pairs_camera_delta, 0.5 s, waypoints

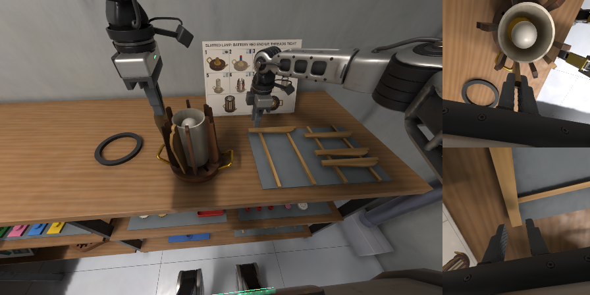R 130 -103 572, 0 67 74, 7 74 -67, 31. L -146 -92 351, 0 67 74, 13 74 -66, 7. Base. Head -5 48. Camera 427, 0 -67 -74

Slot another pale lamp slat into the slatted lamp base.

R: position x=+0 y=+0 z=+0 | L: position x=-1 y=+5 z=+2 rotation rx=+0.0 ry=+0.2 rz=-0.6 grip=-7 | base forward=+0 left=+0 turn_left=+0.0
